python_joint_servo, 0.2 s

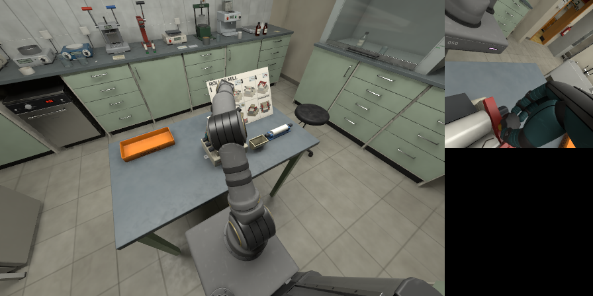R joints 1 36 -29 75 38 104 -147, 450 -81 143, 1 0 -100, -42 91 -1, 22, tips 15 23 104, 17 57 105, 4 56 105. Torso joints 513. Base. Head -29 50. Camera 7 120 642, 56 -32 -76, -49 -87 0
arm.servo_j([0.026, 0.624, -0.513, 1.315, 0.661, 1.813, -2.562])
arm.gripper.move(0.022)
arm.move_thumb(0.015, 0.023, 0.104)
arm.move_index(0.017, 0.057, 0.105)
arm.move_middle(0.004, 0.056, 0.105)
torso.move(0.513)
base.move(0.000, 0.000, 0.000)
head.move(-0.511, 0.869)

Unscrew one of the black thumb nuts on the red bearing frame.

arm.servo_j([0.029, 0.608, -0.516, 1.341, 0.683, 1.787, -2.499])
arm.gripper.move(0.024)
arm.move_thumb(0.015, 0.022, 0.104)
arm.move_index(0.017, 0.058, 0.105)
arm.move_middle(0.004, 0.058, 0.105)
base.move(0.000, 0.000, 0.001)
head.move(-0.510, 0.868)
